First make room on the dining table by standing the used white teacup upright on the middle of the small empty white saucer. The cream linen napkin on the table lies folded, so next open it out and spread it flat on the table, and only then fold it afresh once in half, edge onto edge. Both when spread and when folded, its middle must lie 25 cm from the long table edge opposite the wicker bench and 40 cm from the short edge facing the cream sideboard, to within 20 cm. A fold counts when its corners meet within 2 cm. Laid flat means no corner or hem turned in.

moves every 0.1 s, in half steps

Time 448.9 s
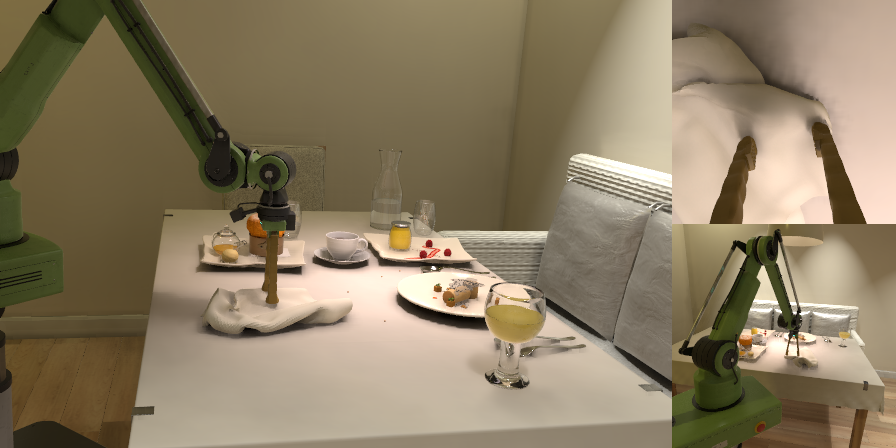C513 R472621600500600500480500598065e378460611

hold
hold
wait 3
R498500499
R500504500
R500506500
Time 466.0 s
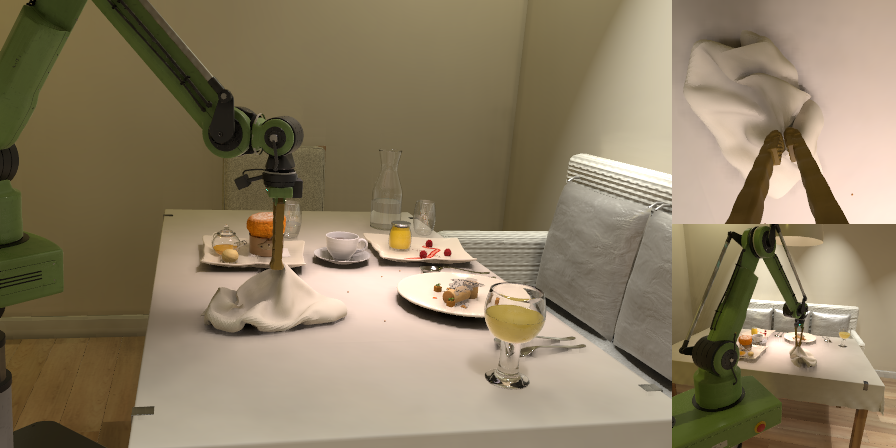C513 R475602592500600500480501598000e368453609

hold
hold
hold
hold
hold
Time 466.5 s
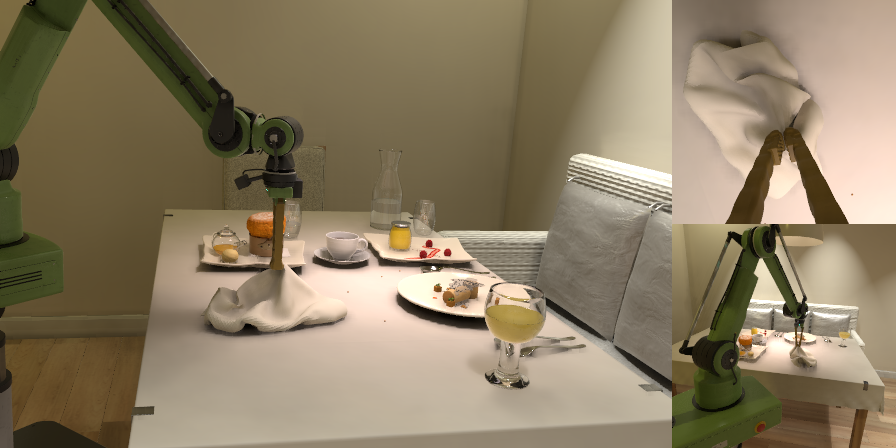C513 R475602592500600500480501598001e368453609

hold
hold
hold
hold
hold
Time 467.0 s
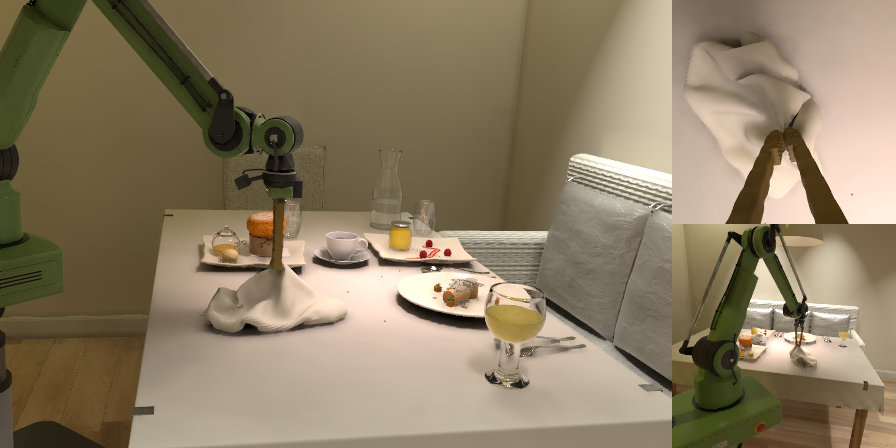C513 R475602592500600500480501598001e368453609

hold
hold
hold
hold
hold
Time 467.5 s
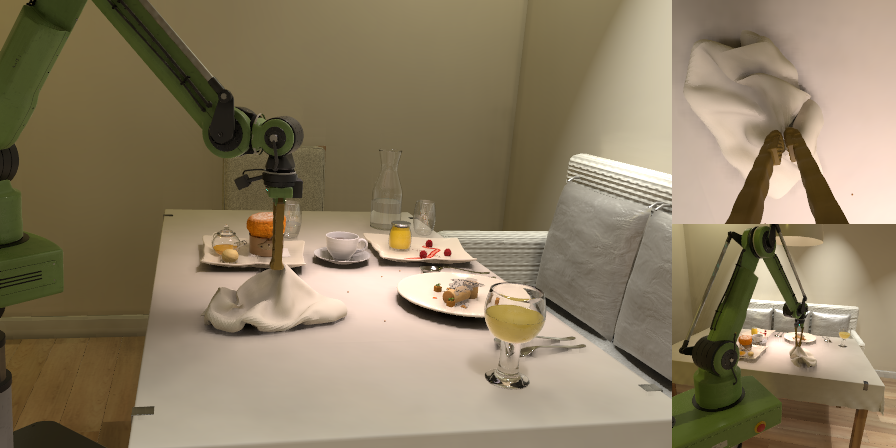C513 R475602592500600500480501598000e368453609

hold
hold
hold
hold
hold
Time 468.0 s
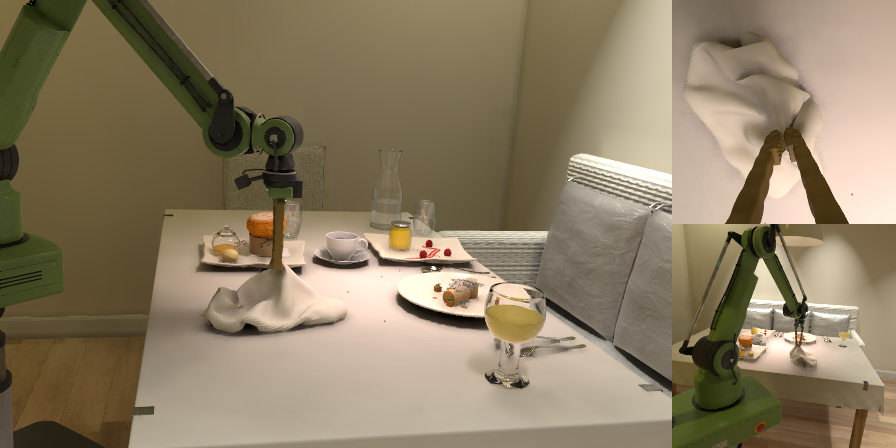C513 R475602592500600500480501598000e368453609

hold
hold
hold
hold
hold
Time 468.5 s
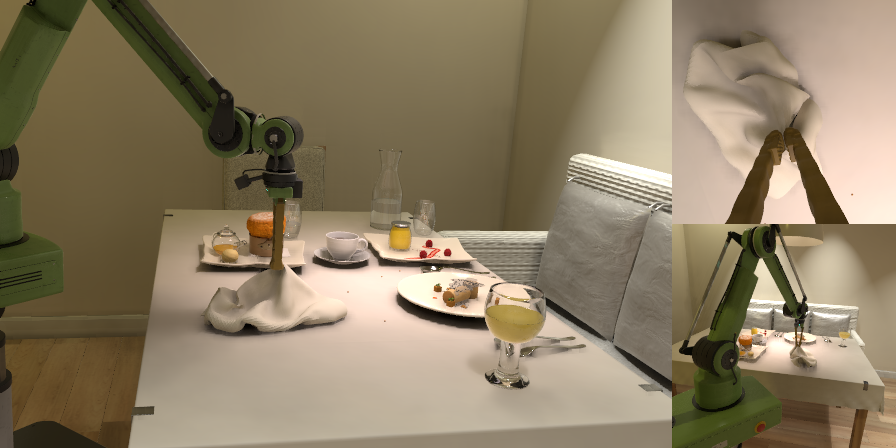C513 R475602592500600500480501598000e368453609

hold
hold
hold
hold
hold
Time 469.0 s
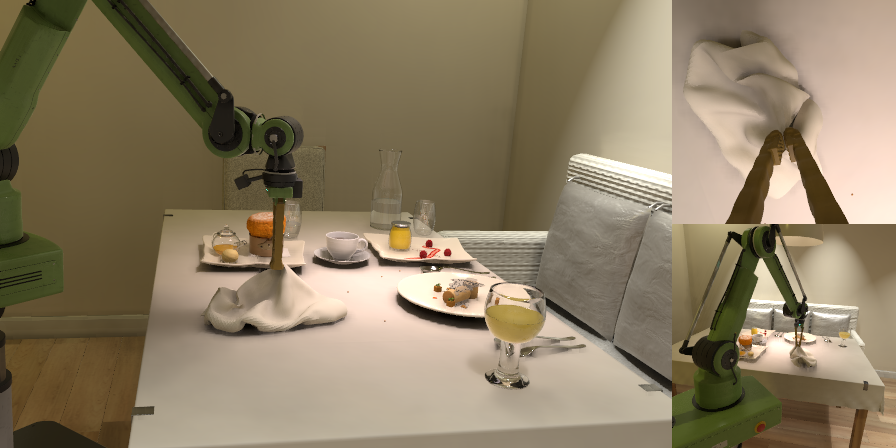C513 R475602592500600500480501598001e368453609

hold
R504494485
R508488471
R514484454
R518482445
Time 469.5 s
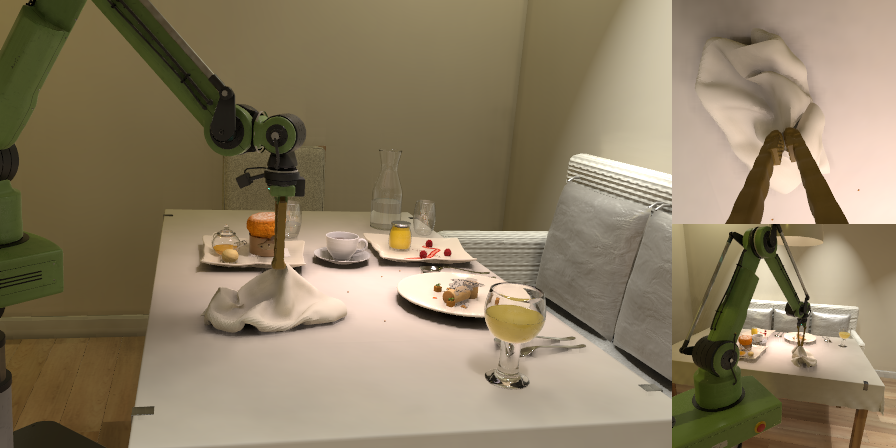C513 R477600587500600500480500598001e368453608

R520484437
R520490434
R519498435
R518504437
R518506437
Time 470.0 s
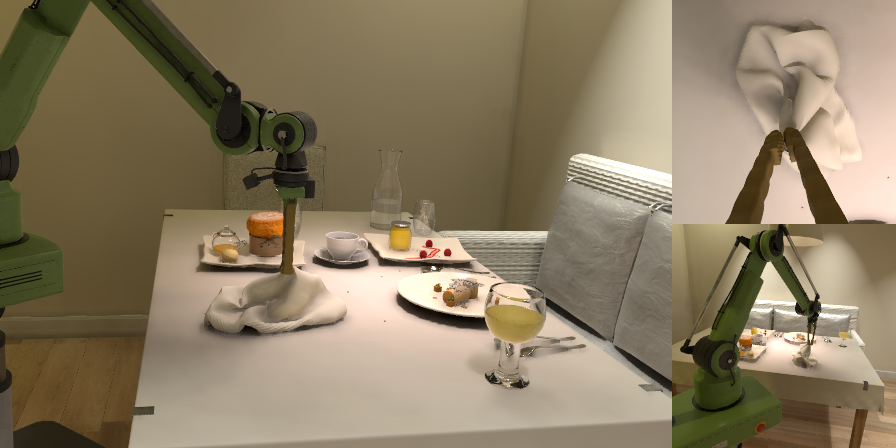C513 R482598570500600500479500598000e372457601

R516508439
R515510437
R515514437
R516516436
R517518434
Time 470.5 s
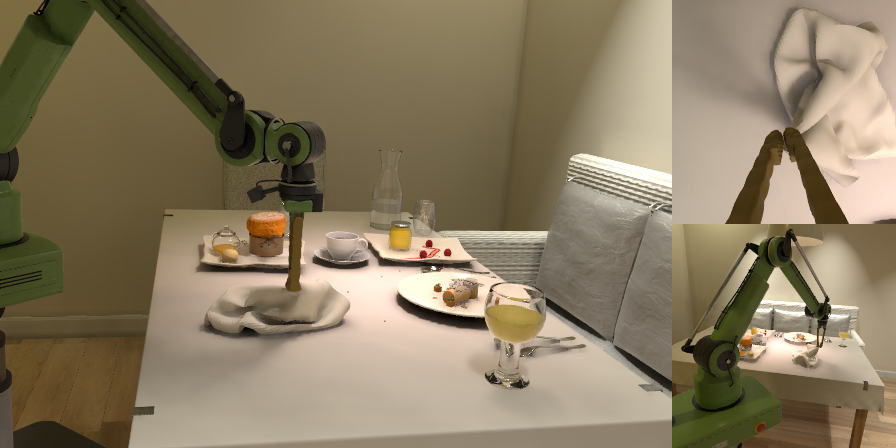C513 R487602554500600500479500598001e377462593

R518522437
R516526439
R514530442
R510534444
R512538448
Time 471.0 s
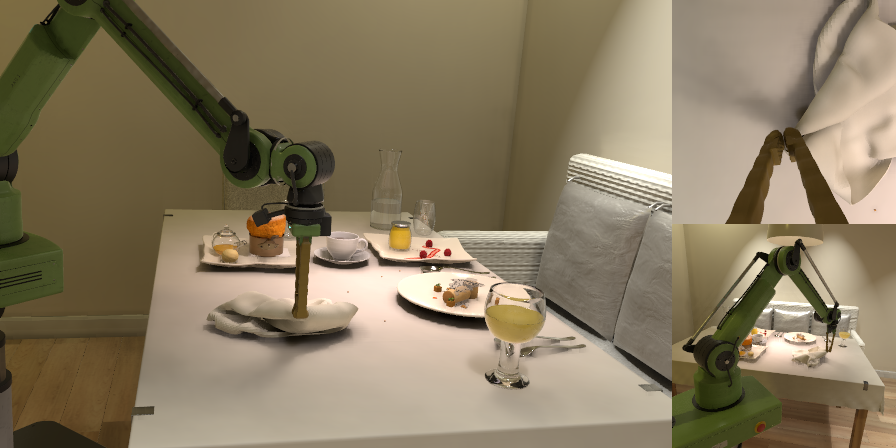C513 R491609539500600500480500598001e384470585

R512538450
R510532459
R507522472
R504512485
hold
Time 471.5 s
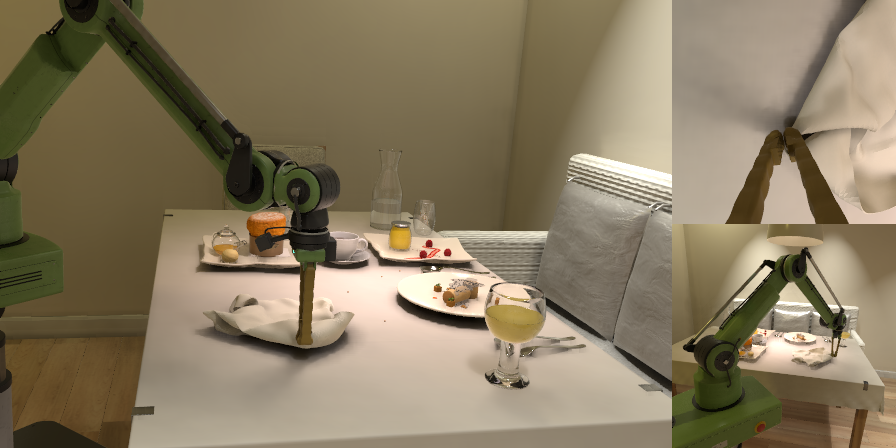C513 R493617530500600500480500598001e388477579

hold
hold
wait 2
R498498499
R497498500
hold
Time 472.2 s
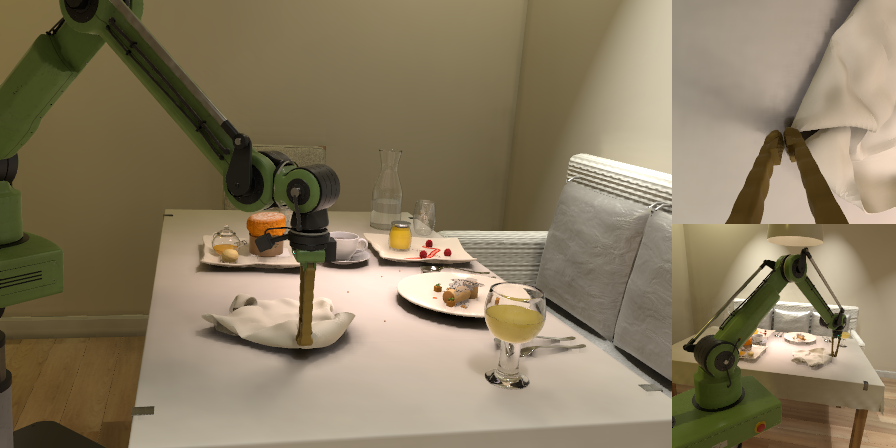C513 R493616530500600500480501598000e388477580

hold
hold
hold
hold
hold
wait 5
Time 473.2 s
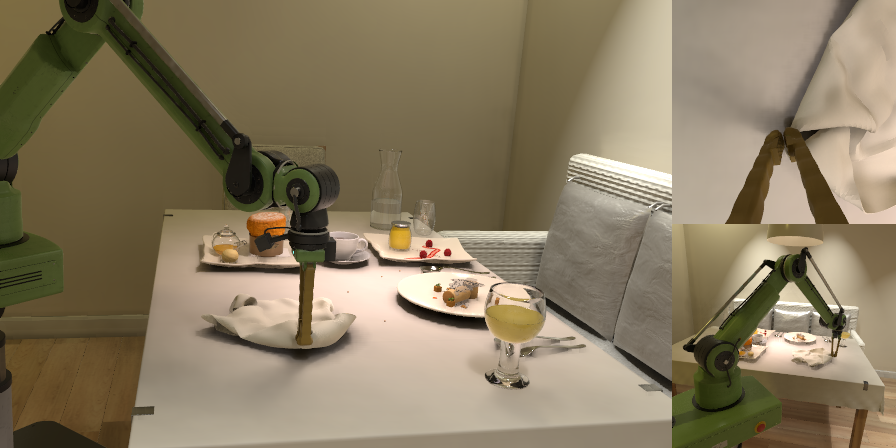C513 R493616530500600500480501598000e388477580

hold
hold
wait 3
R503500487
R507502475
R509504464
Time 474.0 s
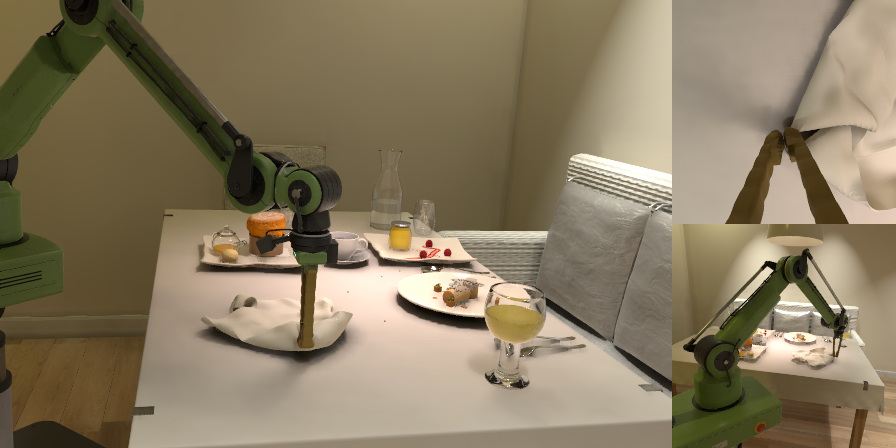C513 R494617527500600500480500598000e389478578

R510506456
R512508453
R512510450
R509510451
R509510454
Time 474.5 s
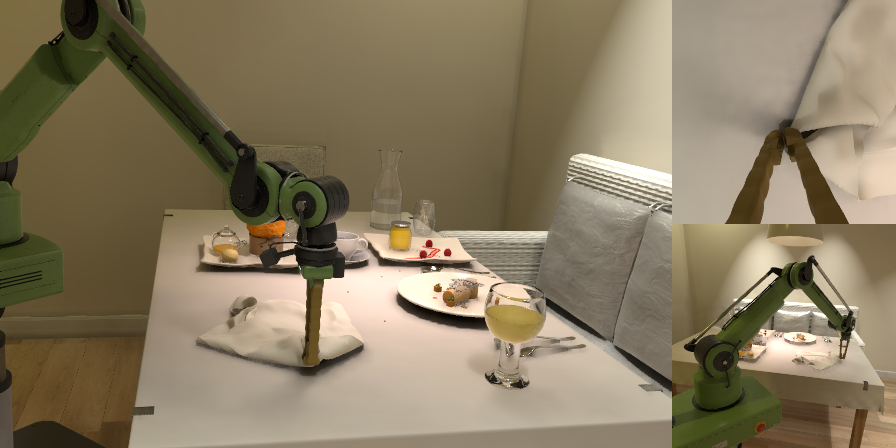C513 R497619515500600500479500598000e392485572

R509504464
R506502474
R501500486
hold
hold
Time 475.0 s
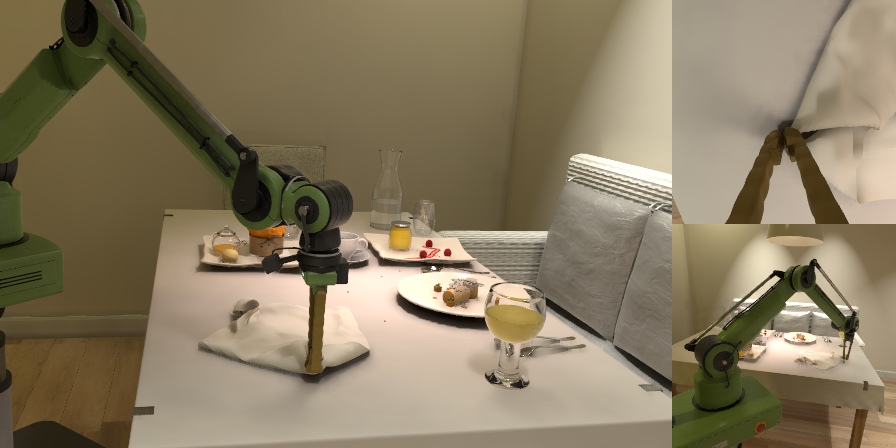C513 R498620511500600500480500598000e393488569

R498500499
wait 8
R500500497
hold
hold
hold
hold
hold
hold
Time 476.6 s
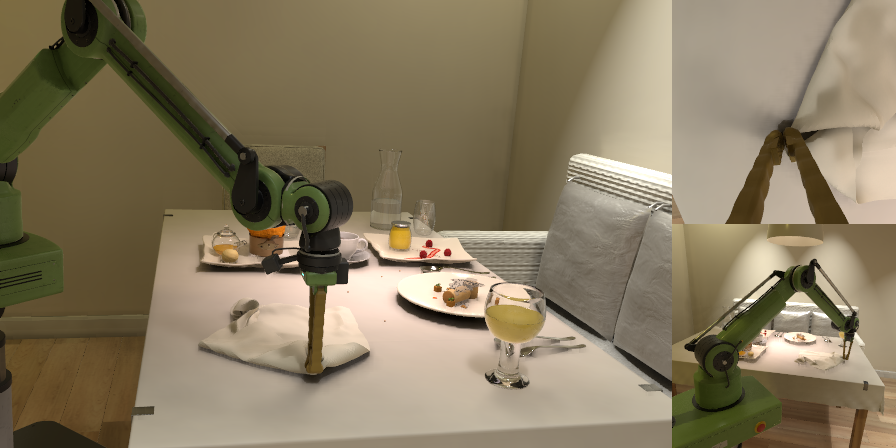C513 R498620510500600500480500598000e393488569

R500500497500500500514
R502500494500500500528
R502496491
R500490490500500500523
R499474494
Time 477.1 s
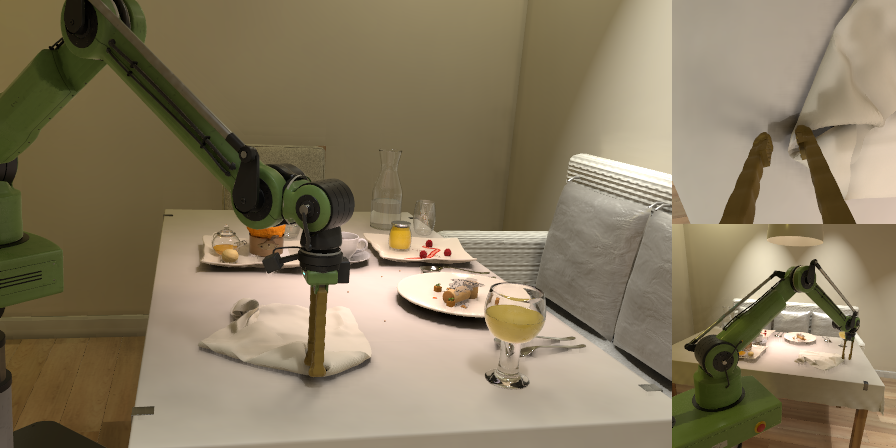C513 R499618509500600499480501598032e393488569

R500454497500500500514
R497430500
R496416499500500500504
R495410503
R492414509
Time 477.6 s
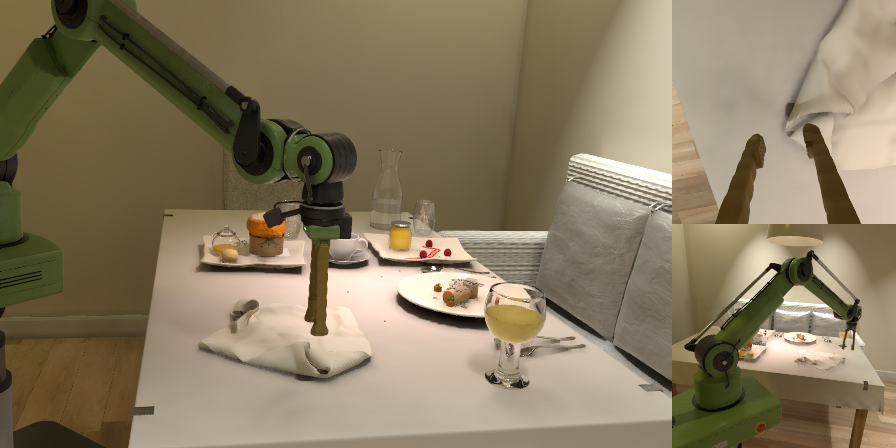C513 R498599510500600500480500598045e387480572

R486418517
R478422524501500498503
R472424534
R468426543
R464432548
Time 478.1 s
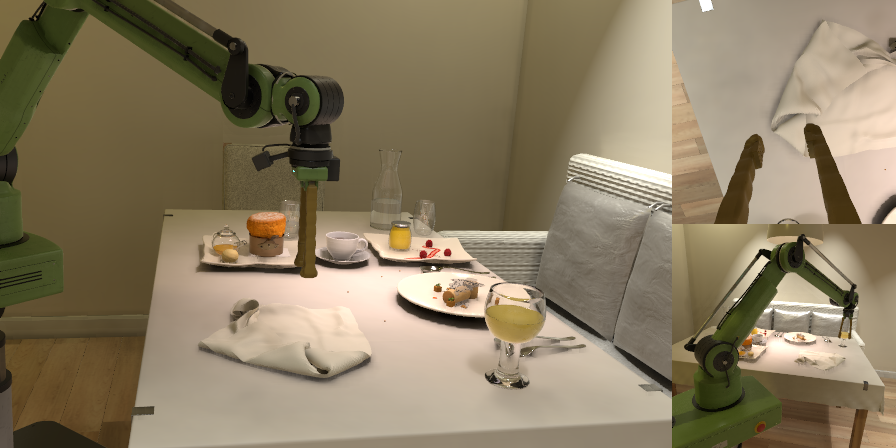C513 R492579519501600500479500598048e377467580

R458440549
R453448552
R452454553502500501503
R452456556
R451456558502500501505
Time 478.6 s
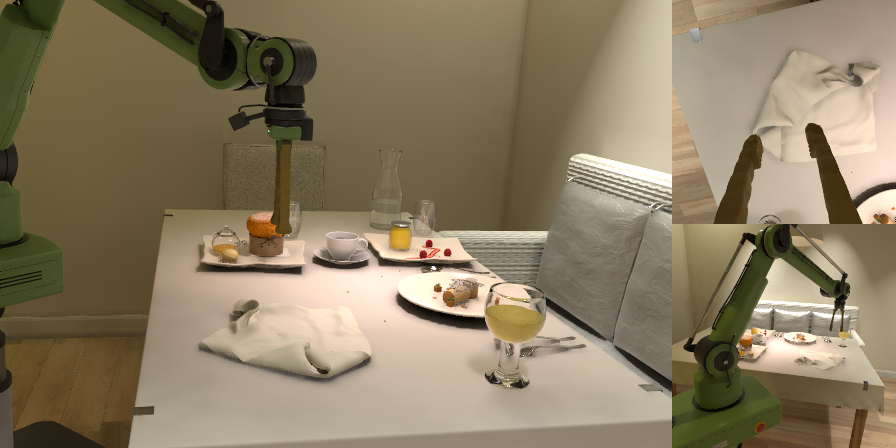C513 R480566533501600500480500598053e363454590

R448460561
R449466559
R459474547
R470482530
R484492513
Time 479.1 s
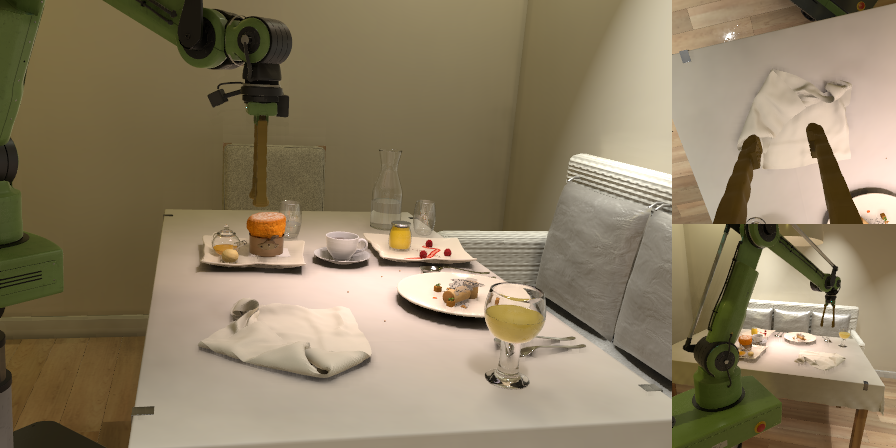C513 R470559546501600500480500598053e350446600

hold
hold
R500500497500500500500
R498502499500500500503
R499514502500502500503
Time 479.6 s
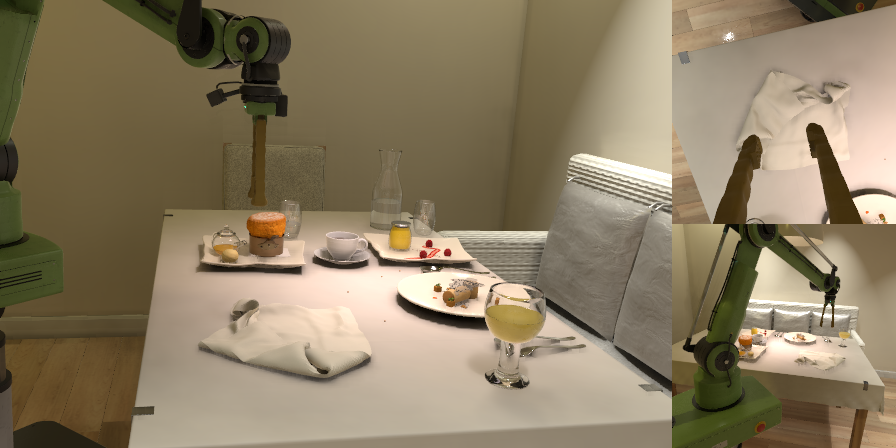C513 R470559546500600500480500598054e350446600

R500530503500504500495
R502550504500506500500
R502566504500508500490
R501572506500508500500
R500572510500508500497
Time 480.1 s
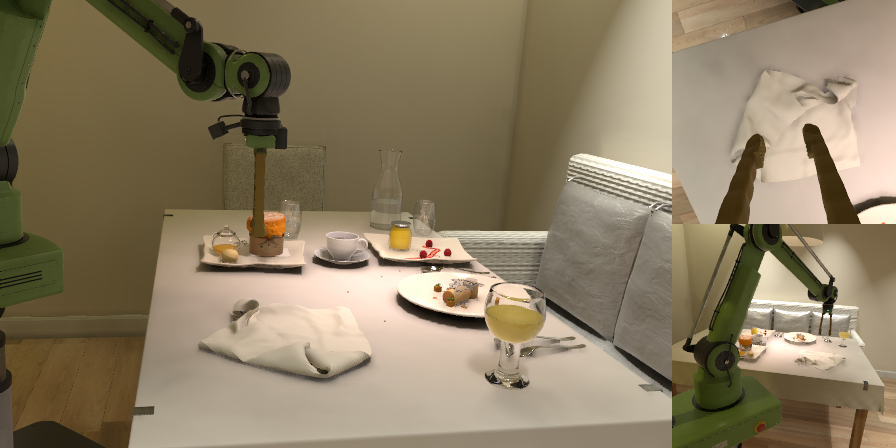C513 R470575548500600499486501599042e354448598

R500572510500508500500
R502572507502508501497
R503570505502508501500
R506568505500508500496
R505568507500508500500
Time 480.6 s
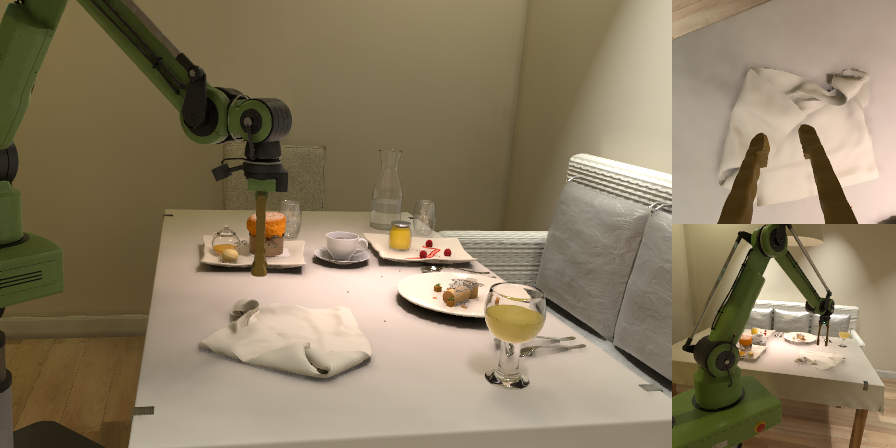C513 R471593550500600499493501600035e363453595

R501570508500510500497
R502572510500510500500
R504570511500508500500
R505558507502506501500
R502538501
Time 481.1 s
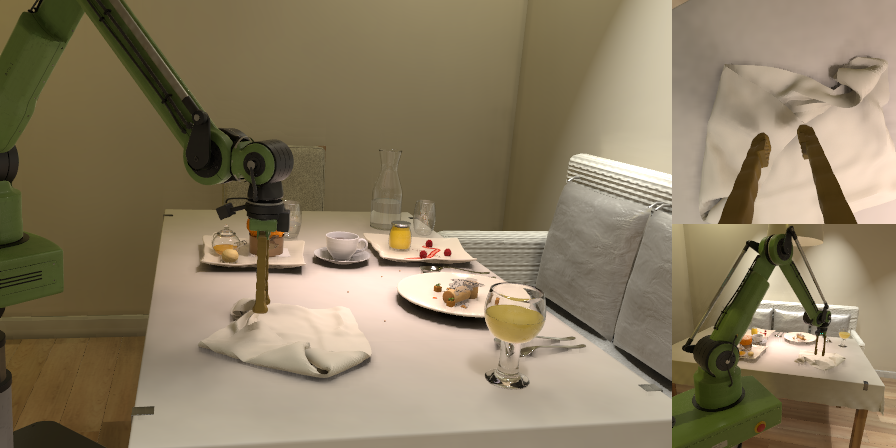C513 R472611553500600500500500600032e373460592

R498518499501502498500
R498506499501502498503
hold
hold
hold
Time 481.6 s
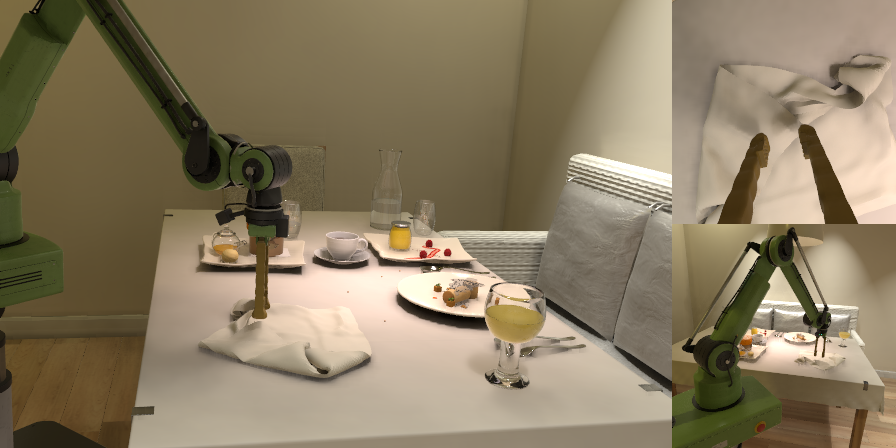C513 R472612553500600500501500600035e374461591

R500498497500500500496
hold
hold
R498500499
hold
R498504493500500500503
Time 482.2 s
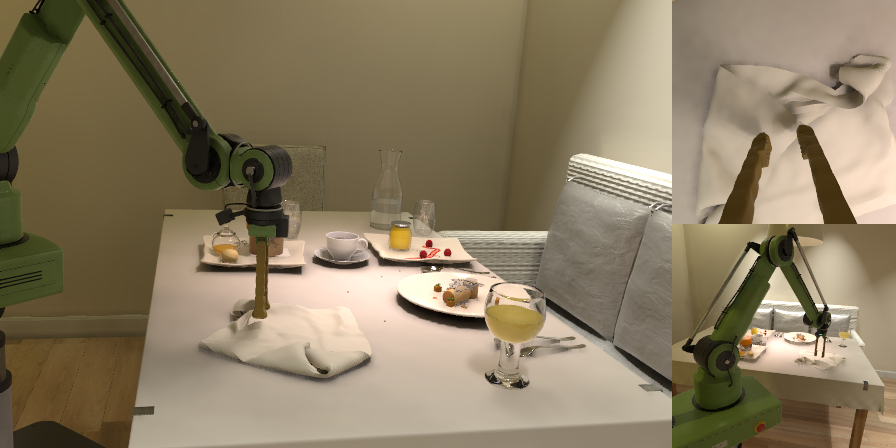C513 R472612553500600500501500600031e374461591

R495512483
R496520479500500500505
R497528485
R498532490
R498534493
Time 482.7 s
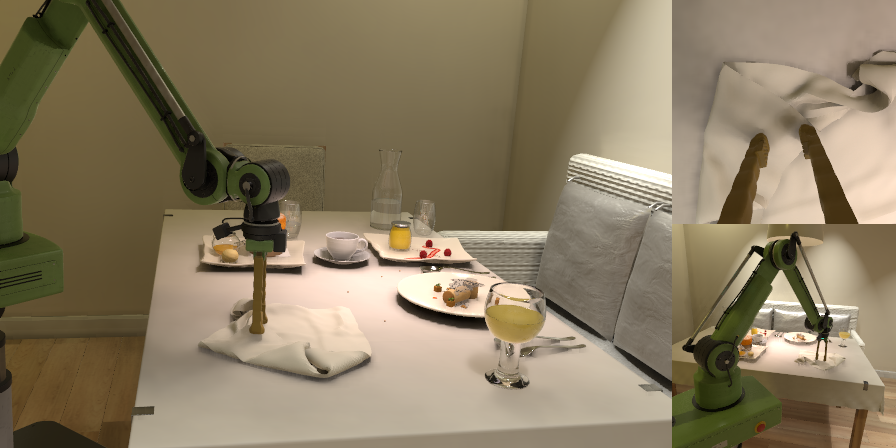C513 R471619549500600500501500600036e378464588

R498526496
hold
hold
hold
R498502499
R500506497
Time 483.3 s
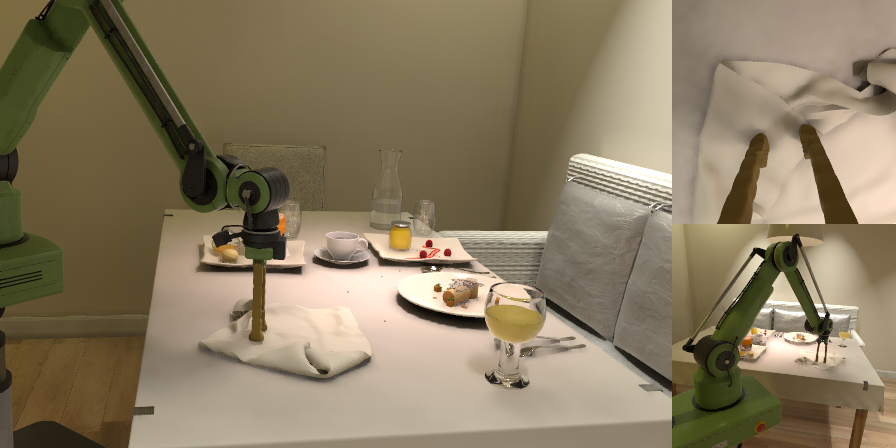C513 R471622549500600500501500600036e379466587

R500508497
R498508499
R498508499
R500508500
R498498499
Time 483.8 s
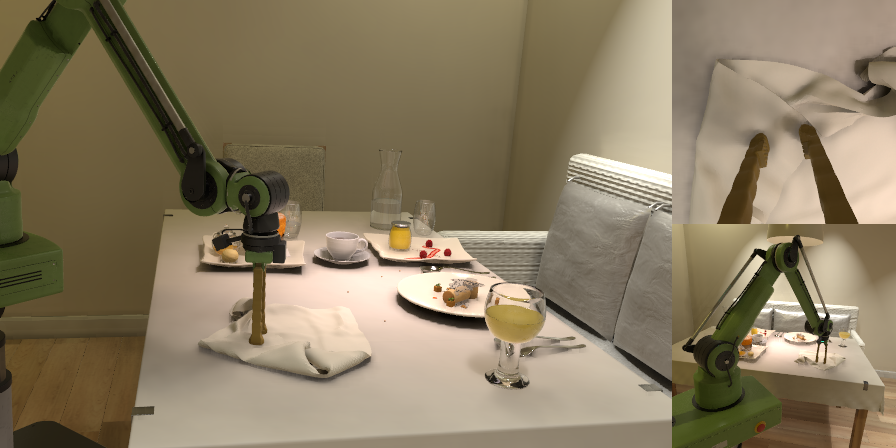C513 R471623549501600500501500600036e380467587

hold
R498500499
hold
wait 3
R498502499
hold
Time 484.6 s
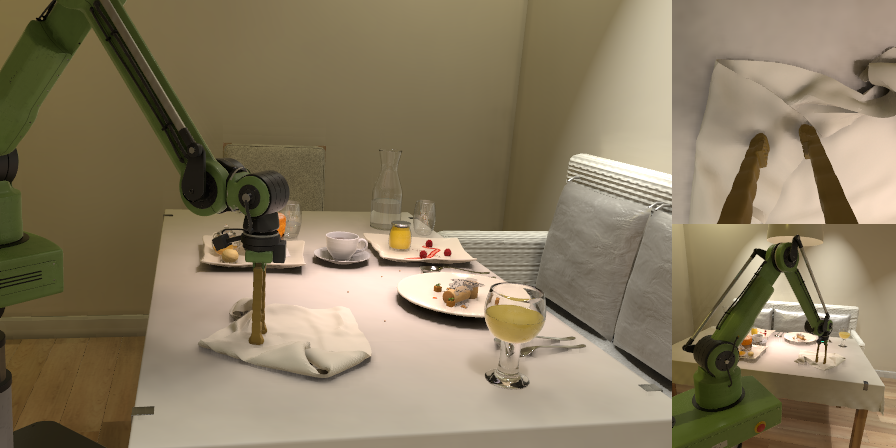C513 R471623549500600500501500600036e380467587

hold
hold
R500504497
hold
hold
R500502500500500500490
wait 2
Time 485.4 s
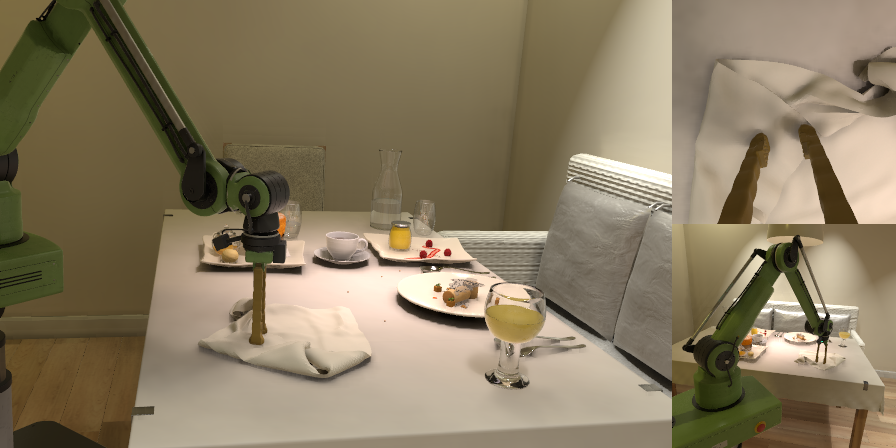C513 R472623549500600500501500600032e380467587

hold
R498504496499500502491
hold
hold
hold
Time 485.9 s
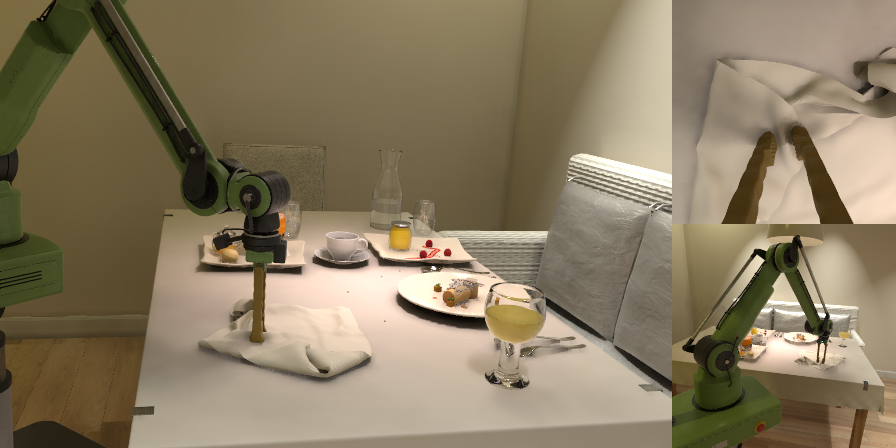C513 R471623549500600500501500600018e380467587

R500504497498500499492
hold
R500502497500500500497
hold
hold
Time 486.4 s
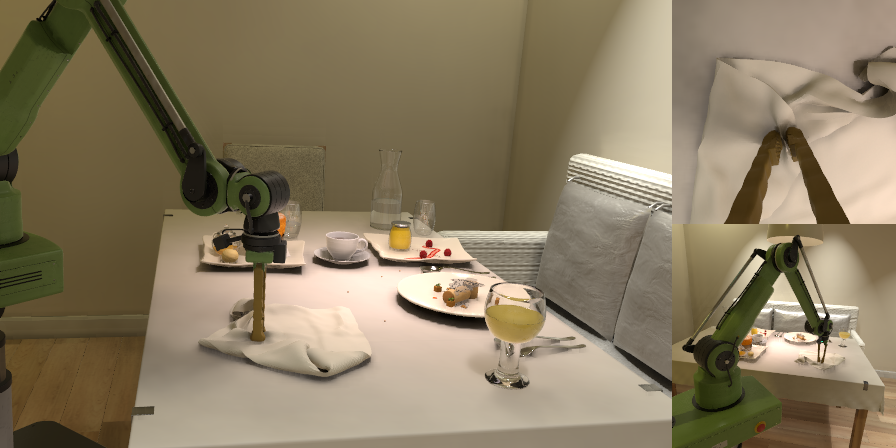C513 R472623549500600500501500600006e380467587

R498502499500500500495
hold
hold
hold
hold
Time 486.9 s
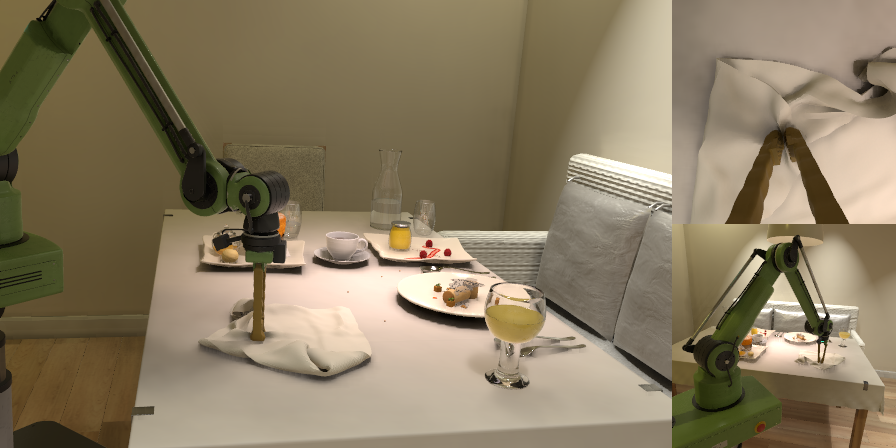C513 R471623549500600500501500600001e380467587

hold
R500502497
hold
hold
hold
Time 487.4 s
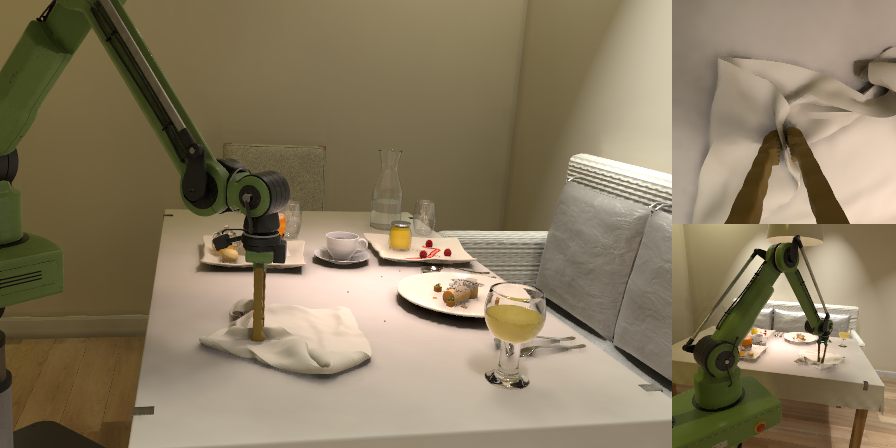C513 R471623549500600500501500600001e380467587

hold
hold
R498502499
hold
hold
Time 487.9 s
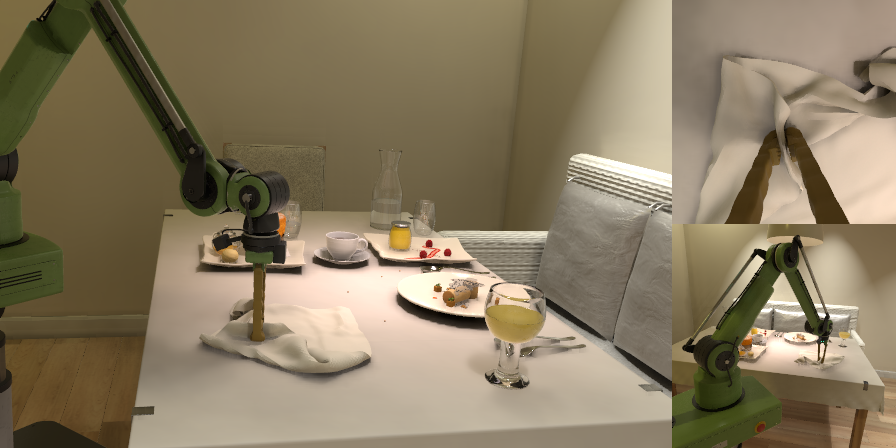C513 R471623549500600500501500600000e380467587

hold
hold
hold
R499492494
R499480492
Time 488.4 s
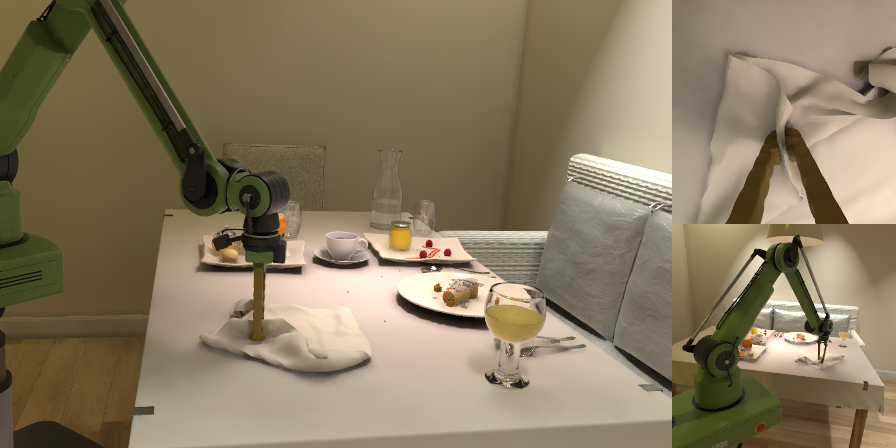C513 R471623549500600500501500600003e380466587

R497468487
R497462485
R497458485
R499458486
R499466489
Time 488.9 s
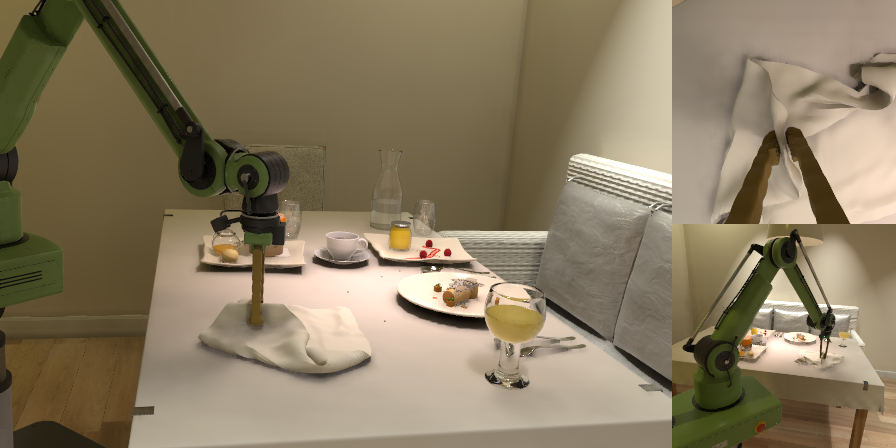C513 R471613546500600500501500600000e375462588

R498476490
hold
hold
hold
hold
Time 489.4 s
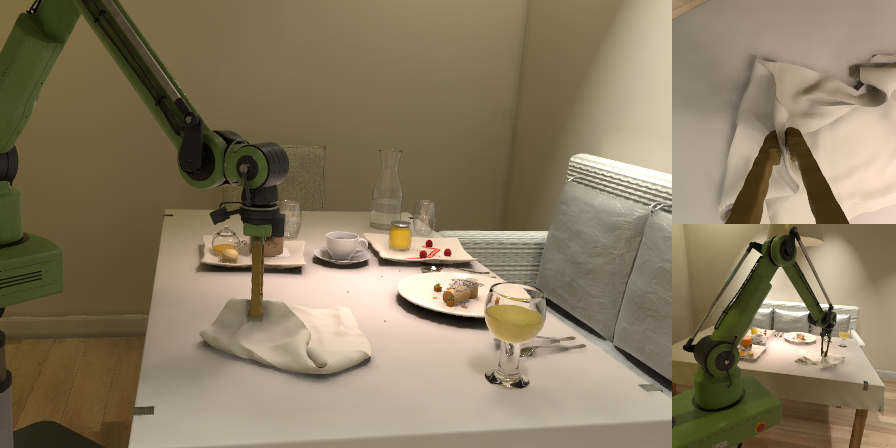C513 R471610545500600500501500600000e373461588

hold
hold
hold
hold
hold
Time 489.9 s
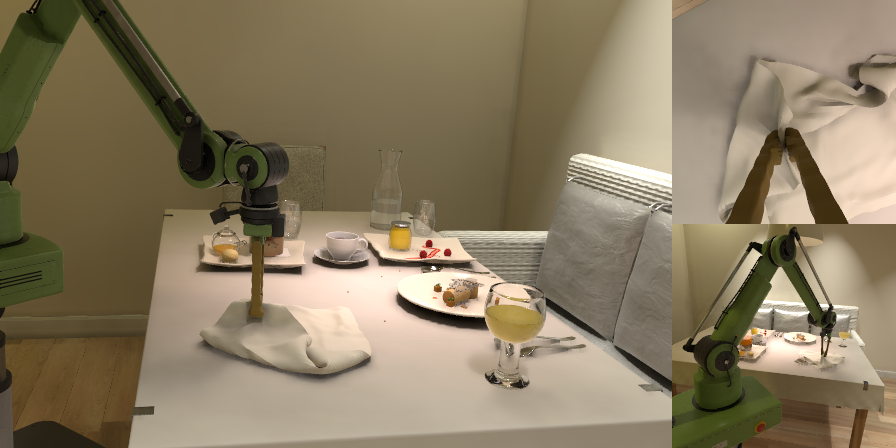C513 R471610545500600500501500600004e373461588

R498498499
hold
hold
hold
hold
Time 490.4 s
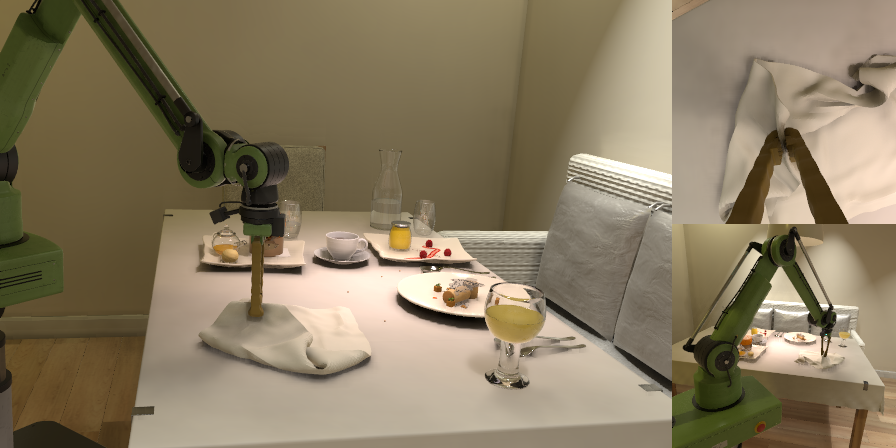C513 R471610545500600500501500600004e373461588

hold
hold
hold
hold
hold
